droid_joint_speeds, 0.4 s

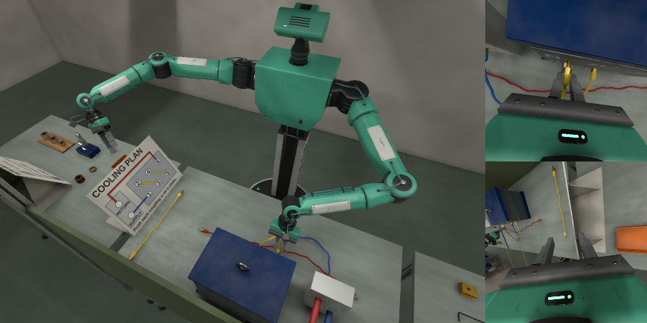R joints 106 73 -117 53 -46 82 -22, 592 -683 355, 25 49 -84, 0 -86 -50, 50. L joints 70 39 -94 100 48 -67 72, 641 167 149, 41 -1 -91, 1 -100 1, 16. Torso joints 831. Base. Camera 1063 225 1138, -60 -30 -74, -43 90 -2

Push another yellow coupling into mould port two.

[-0.01, -0.01, 0.00, -0.01, 0.01, 0.00, -0.01, 0.55, 0.00, -0.03, 0.01, -0.08, 0.03, 0.02, -0.05, 1.00, 0.000, 0.000, 0.000, 0.000]
